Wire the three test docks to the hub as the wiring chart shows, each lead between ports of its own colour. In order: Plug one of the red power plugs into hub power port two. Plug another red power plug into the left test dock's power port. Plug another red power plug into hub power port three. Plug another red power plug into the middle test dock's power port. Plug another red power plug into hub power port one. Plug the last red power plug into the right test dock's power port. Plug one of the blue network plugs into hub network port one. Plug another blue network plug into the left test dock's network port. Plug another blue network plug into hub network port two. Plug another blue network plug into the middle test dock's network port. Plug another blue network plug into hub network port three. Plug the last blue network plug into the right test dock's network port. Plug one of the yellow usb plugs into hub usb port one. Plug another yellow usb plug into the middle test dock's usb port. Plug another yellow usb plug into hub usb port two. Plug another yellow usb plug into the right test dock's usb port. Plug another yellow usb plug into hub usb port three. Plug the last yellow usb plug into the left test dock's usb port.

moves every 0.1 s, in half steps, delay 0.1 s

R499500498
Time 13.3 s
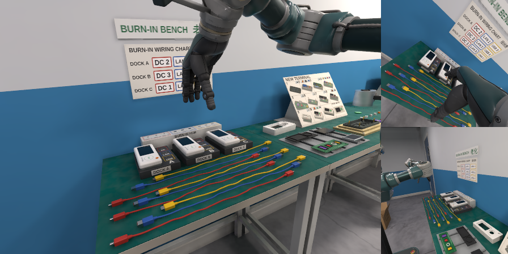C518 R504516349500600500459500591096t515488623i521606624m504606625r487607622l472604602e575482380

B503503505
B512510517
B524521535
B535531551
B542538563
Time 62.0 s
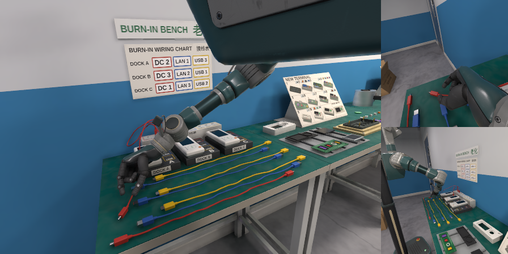C518 R453574351487571430402500518010t515529624i515565626m506544574r490540566l479539560e552502402

R498508484
R495520470500502500500
R492528462
R492528467
R497526475
R501524485
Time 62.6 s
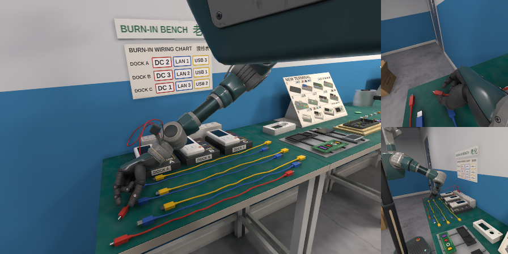C518 R452579345486570430402500519010t515529624i515565626m506544574r490540566l479539560e548505400

R501514491
R500506496
hold
hold
Rt499499500
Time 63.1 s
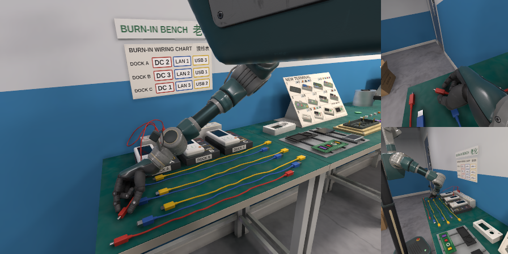C518 R452582344486570430402500519010t516529624i515565626m506544574r490540566l479539560e548508398

Rt499505500i500494500
hold
Ri501493500
Rt499506499i501491499
Rt499506500i501491499
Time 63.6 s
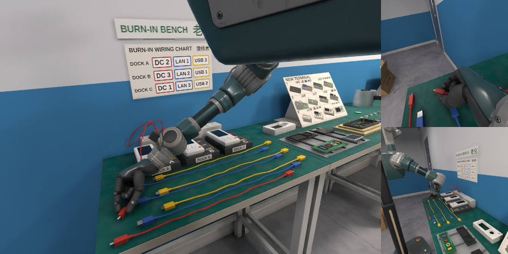C518 R451582344486570430402500519005t516532625i515562627m506544574r490540566l479539560e548508398

Rt499503500i501493499
Rt499506498i501491497r500500499l500500499
Rt500512496i502485495m500500497r500500497l500500497
Rt500516495i503482494l501500497
R503492497t501520493i504479492m500500497r500500497
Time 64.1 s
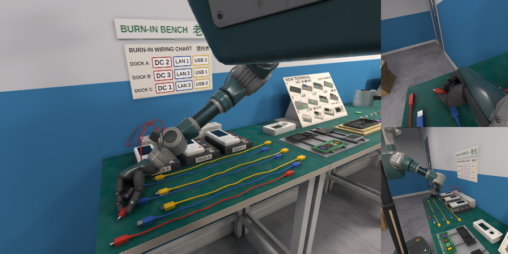C518 R451582344486570430402500519001t516534625i516556626m506544573r490540565l479539559e548507398

R503474501t501521492i504478491m500500497r500500497l501501497
R502442512503496503500t501519493i504481492m500500497
R505410524507490506500t500513496i502486495m500500497r500500497l500500498e516436537
R512392536516478509500t501514495i500484494m500500497r500500497l500500498e526424539
R520386546530468510500t503516495i497483493m500500497l500500498e530414538
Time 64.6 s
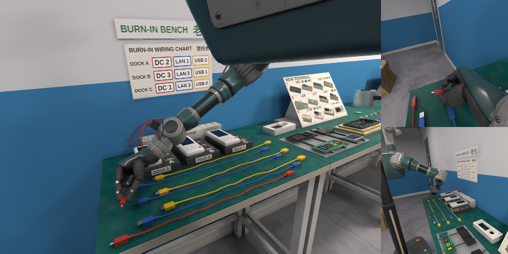C518 R452572347487572431401498516000t513535624i522555627m506544568r490540561l479540555e548498403

R526390556541458512500t504518494i502481492m500500497r500501497l500501498e534412532
R535404568551452510500t504520493i504479491m500500497
R543424580555450509500t504521493i504478491m500501498l500501499
R554446591559452508500i504479491m500501498r499501499l500501499
R561466597558456506500
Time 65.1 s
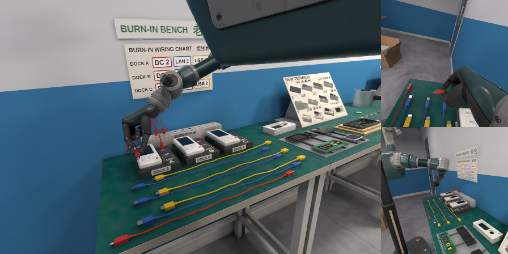C518 R460548364499592460403490479000t512534625i516555626m506544564r491541557l479541552e557477411

R566482599558460506500e556456502
R564492600559466508500r500502499
R565496602559474509500
R565500602557482510500
R564506606554488513500
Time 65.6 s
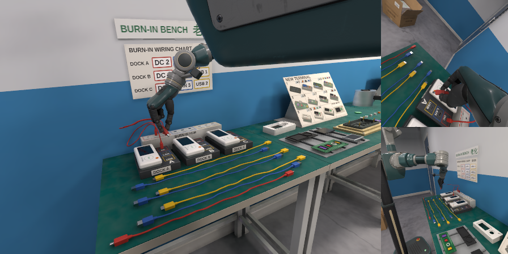C518 R476543392498599510415504447001t512534625i516555626m506545563r490543556l478542551e573467411

R562510607550492519500
R562516605548496524500t505519494i503482493e585498470
R560524601545500528500t505521493i503480492
R562536600540502532500t505522492i504479491
R559552593532502533500t505519494i502480492
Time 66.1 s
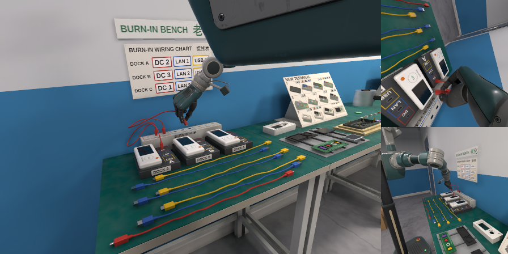C518 R492546421480584551417512446000t512535625i518555626m506545563r490543556l478542551e594466404

R552562581525502531500t507520493i498479490
R537566557514502527500t509520493i502479491
R524564529503504518500
R509552512498506511500t508518494i503482493
R501542502t506513496i502488496
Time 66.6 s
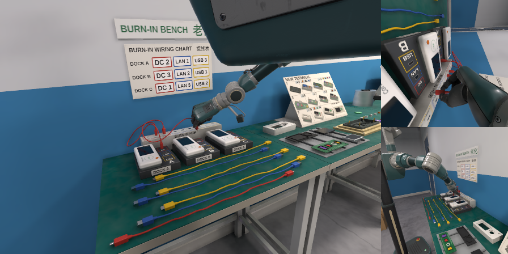C518 R503560440463567565414501449000t512535625i516555626m506545563r490543556l478542551e600474400

R500530496t504511497i501489496
R498514494
hold
Rt501512497i501488496
hold
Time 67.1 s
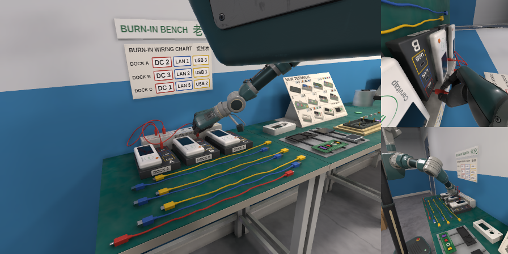C518 R503567441463567565413499451001t515534625i517556626m506545563r490543556l478542551e598478400

hold
hold
hold
hold
R498498494
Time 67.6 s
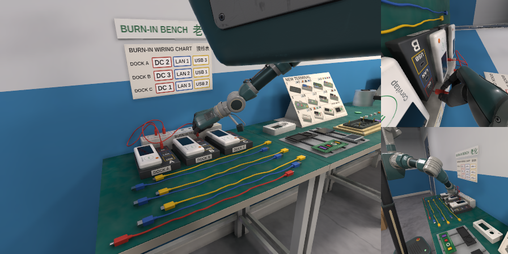C518 R503567441463567565413499451001t514534625i516556627m506545562r490543556l478542551e598478400

hold
hold
hold
R502500493495500508500
R502500493491500516500
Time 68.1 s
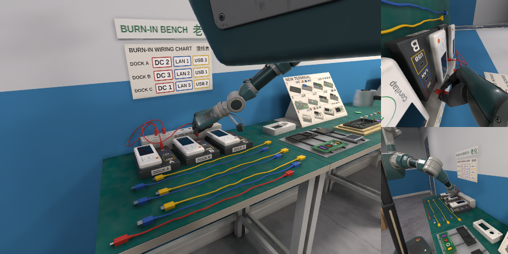C518 R503567441463567565413498451001t514534625i516556627m506545562r490543556l478542551e598479400

R502500495491498516500
R502504495494498511500
R500504496497500508500
hold
hold
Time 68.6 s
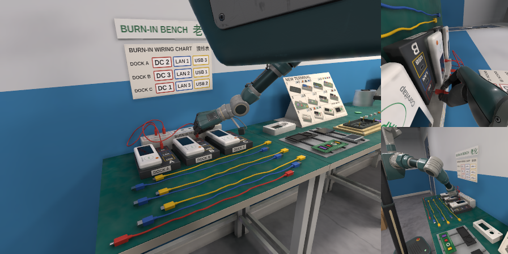C518 R503568440455566560414486451001t514534625i516556627m506545562r490543556l478542551e597478401

R499498496500500500500
hold
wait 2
R501504497499500498500
R499508498497500499500
R499510498497500499500
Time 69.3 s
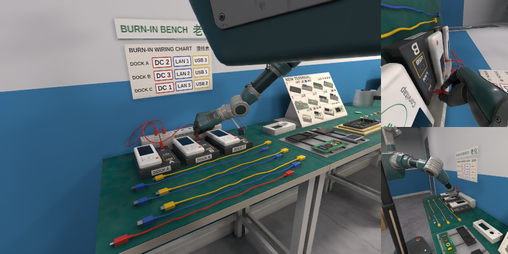C518 R503568440455567560414486451001t514534625i516556627m506545562r490543556l478542551e596478401

R499508496
R501506497
R501506497
Rt503512496i502486495
Rt503514495i503484494
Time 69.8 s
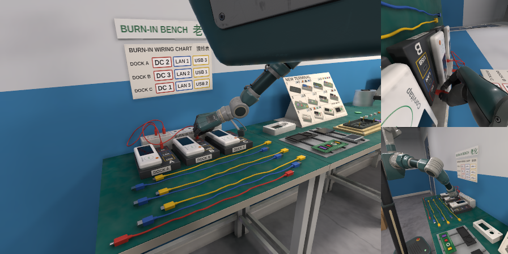C518 R503570440455567559414485451000t513536625i516555626m506545562r490543556l478542551e595479402

Rt503516495i503482494
Rt503517494i503481493
Rt504519493i503478491
Rt504520492i502477490
hold
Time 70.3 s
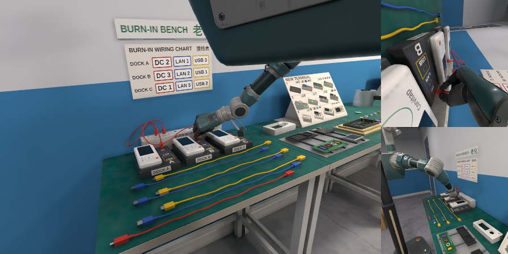C518 R503570440455567559414485451000t512536625i516555627m506545562r490543556l478542551e595480402

hold
hold
hold
R503506501
R505514502499500503500t506530488i506469485
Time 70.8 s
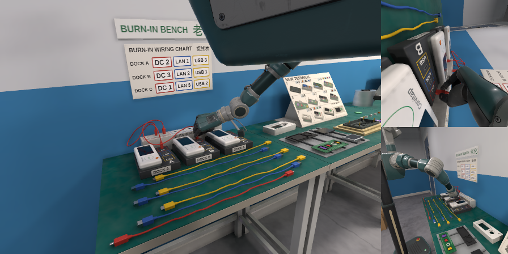C518 R503570440455567559414485451000t512535625i516555627m506545563r490543556l478542551e595480402

R507520502t507534485i507465481
R510524503497500503500t508534484i507464480
R508522503
R508516503
Rt510531485
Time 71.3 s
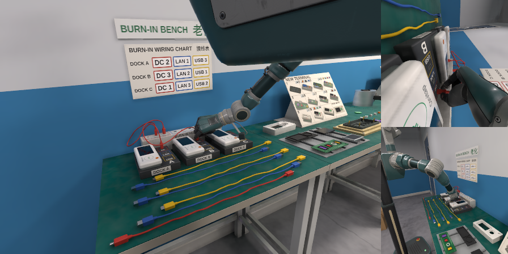C518 R503572440452566558415481451000t510538624i516557627m506545563r490543556l478542551e593481402

R505514502
hold
hold
R502504499t506516495i503480493
R501498497t500499500i500499500
R502494495i500501500
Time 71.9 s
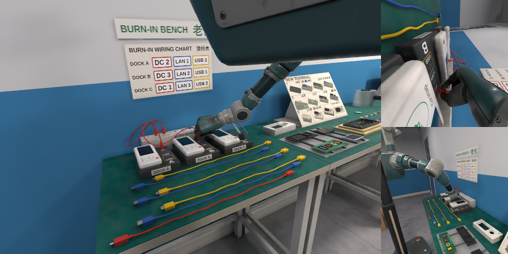C518 R504573440452566558415482451000t509538623i516558627m506545563r490543556l478542551e593481402

R503488492t500498500i500501500
R509472484t500498500i500501500
R518452474501500502500t500498500i499503500
R528426461502498510500t503492500i499512499m500499504r500498504l500499501
R536408454498490518500t504500500i500502498m500498507r500499503l500498505
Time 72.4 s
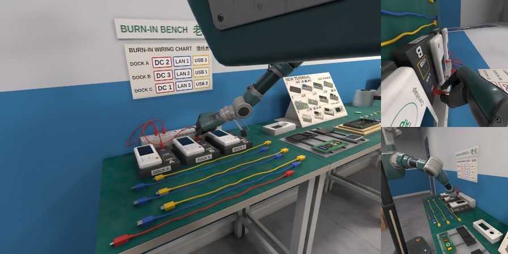C518 R506568438453567558414482451002t509535624i516558627m506545562r490543556l478542551e599478400

R543408449490478523500t504496500i499504498m500499508r500498507l500499504
R548420445481466522500t503500500i500499499m500500504r500500504l500499503
R550442440473460519500t502497501i499503500m500501504r500500504l500500502
R554460439469460514500i500501500m500500502r500500502
R555476436469462508500t501499500m500500502r500500502l501500502
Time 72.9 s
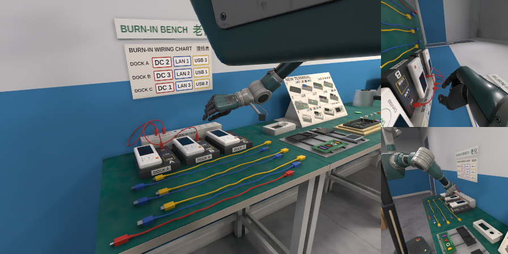C518 R516547425432562540430463439008t514530624i515564626m506544571r490541563l478540556e613467392

R553482432468462501500m500500502
R555486430471460492500r500500502l500500502
R553490431471458481500r500499501l500500502
R550494429475456469500r500499501
R550496429480452458500
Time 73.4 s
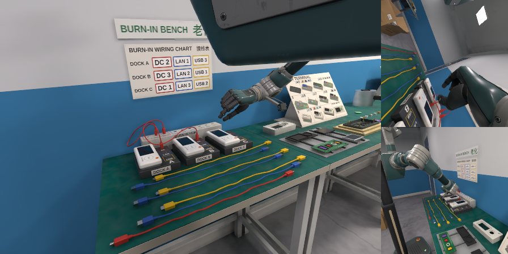C518 R529542406427569499451447431010t515529624i515565626m506544574r490541566l478540559e617464388

R548498430489448449500
R546502431495442442500
R542508430503438435500
R536516433508436431500
R529518446513446439500
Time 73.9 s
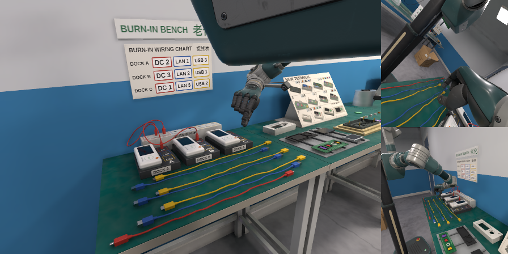C518 R543543388472590468465459416010t515529624i515565626m506544574r490540566l478540559e617464388

R520520458514456454500e459514537
R516518464514462463500
R514518465514462463500
R514522465514464465500
R513528467515464466500
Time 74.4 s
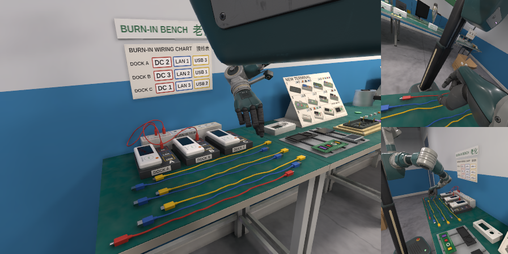C518 R551548377523595478489480403010t515529624i515565626m506544574r490540566l478540559e606468397

R511532468515464466500
R513536467517460466500
R522554462524452461500
R532572460528446457500e376564528
R537578473526454467500
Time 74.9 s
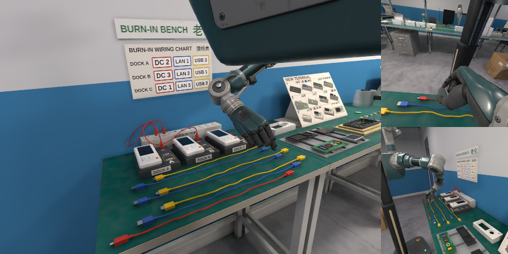C518 R556558370555583506520494402010t515529624i515565626m506544574r490540566l478540559e586476406

R538570492516470481500
R536554504508486493500
R526538507
R512520504
R504506499
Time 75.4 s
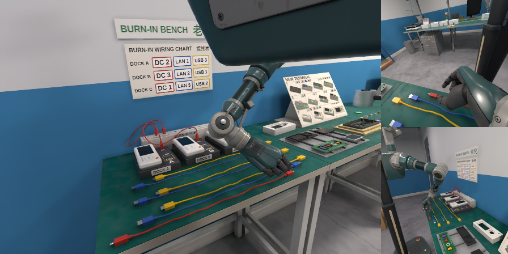C518 R565573369564571531543501410010t515529624i515565626m506544574r490540566l478540559e572488407

hold
hold
hold
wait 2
R500500500
hold
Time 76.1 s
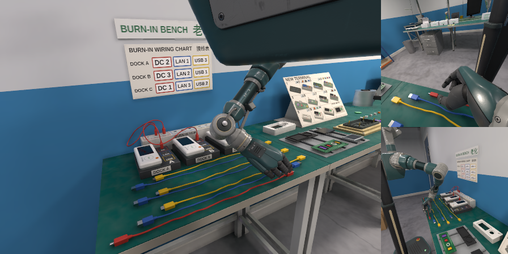C518 R566574369563571531543501410010t515529624i515565626m506544574r490540566l478540559e572488407

hold
hold
R511510506499502498500t500501500i500499499
R523520515
R531526518499502498500i500499500
R528526513
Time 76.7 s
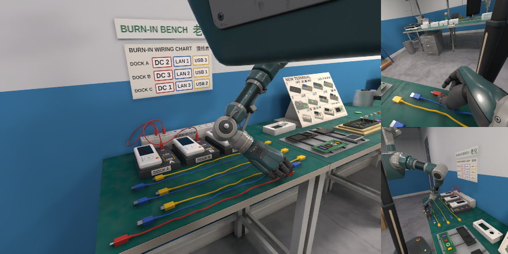C518 R569577372564570530542500409009t515530624i515564625m506544574r490540566l478540559e573488406

R520526507
R512524504
R504514500
hold
R501502497
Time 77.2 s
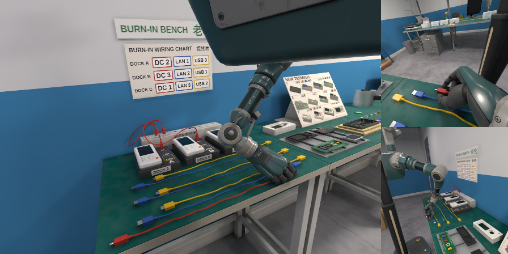C518 R572582374565570529541500409008t516530624i516564626m506544574r490540566l478540559e575490406

Rt499504500i500495500
hold
Ri500494500
Rt499504500i501493499
Rt499504500i501492499
Rt499504500i501492499
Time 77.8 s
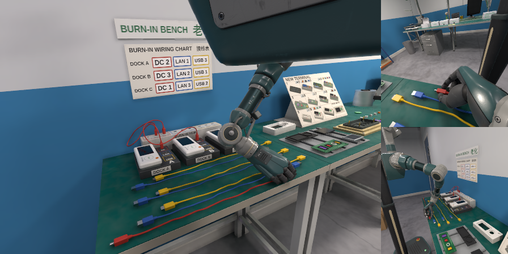C518 R572582373565570529541499409003t516534624i516560626m506544574r490540566l478540559e575490406

Rt499502499i500495498
Rt499507497i501490496m500500498r500500498l501500498
Rt500512495i502486494m500500497r500500497
R499492498m500500497l501500497
R494470496m500500497r500500497
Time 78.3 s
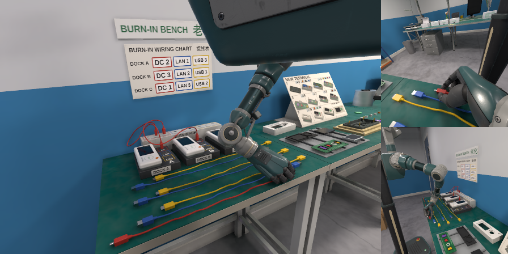C518 R572582374565570529541500409001t516535624i516557626m507544572r490540564l479540558e575490406

R485440495497504503500t501511497i502490497m500500497r500500497l500500498
R473410496492510512500t500507498i501494498m500500497r500500497l500500498
R460392507484522525500t500506498m500500497r500500497l500500498
R449384524475536540500t500507498i501492497m500500497l500501498
R439390536471548552500t501509498i502491497m500500497r500501498l500501498
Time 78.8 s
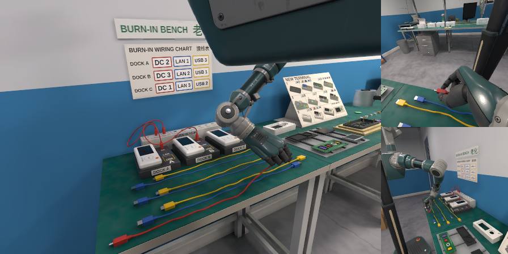C518 R567566374560577521535498406001t515535624i516557626m507544568r490540560l479540555e585480406

R432398541472554560500t501510497i501490497m500500497r500501498l500501498
R425414544477556562500t502512496i502489496m500500497l500501498
R416430549480558565500t502513496i502487496m500501498r499501498
R407452553486560565500i502487495l500501499
R399470554490560564500t501512496
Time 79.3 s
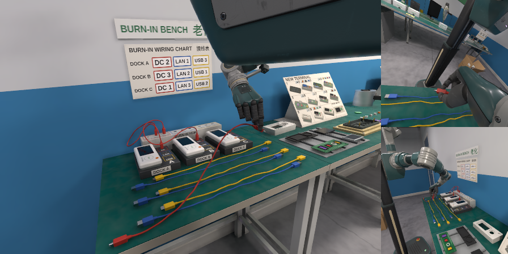C518 R548543383513598483495484402000t516535624i516557626m507545563r490541557l478541552e608466396

R393484552495558560500r500502499
R390490553500558556500
R388496549506556549500
R387502545510554543500
R383504542512552538500e477508519
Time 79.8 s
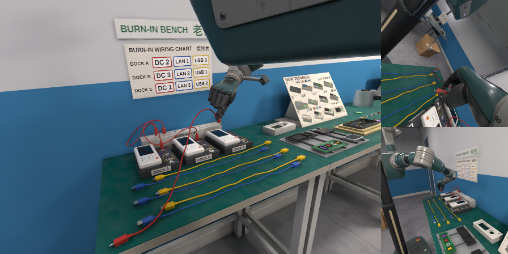C518 R519538397457589488459469414001t515535624i516557625m507545563r490543556l478542551e611465393

R382502545514550531500
R380500546516548524500
R382504543518546519500
R381506541521546511500
R381506541523544504500
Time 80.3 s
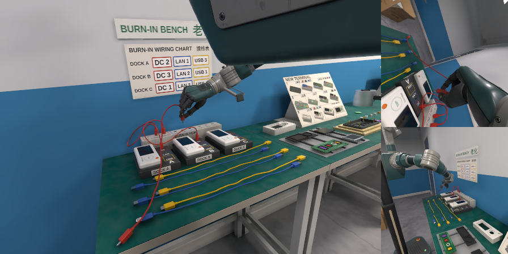C518 R488538410438576520435465432001t515535624i516557625m507545563r490543556l478542551e601470400

R379506542523542500500
R380508546525542497500
R380512546525542493500
R382514545524542489500
R394524536520536484500
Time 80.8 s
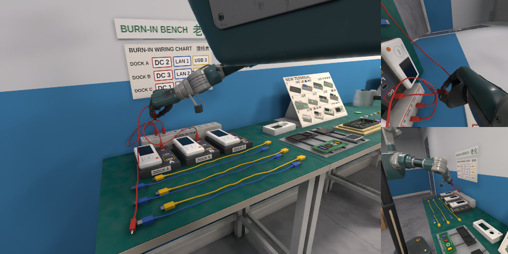C518 R459540424453569555414477454001t515535624i516557625m507545563r490543556l478542551e577479408

R418542525514528480500
R447554514507518480500
R478558504502508482500
R496552500499502485500
R501542497
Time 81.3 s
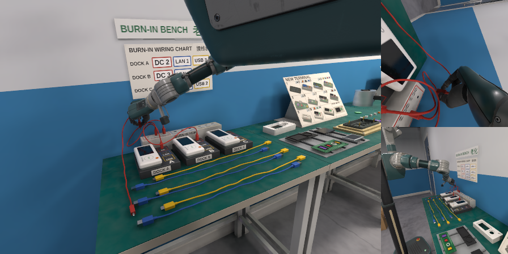C518 R441551431476568569404495472001t515535624i516557625m507545563r490543556l478542551e551482410

R499530496499500498500t501508498i502491497
R499516496t500505499i501494498
Rm500499501r500499501l501499501
Rm500499502r500499502
R501500497l501499502
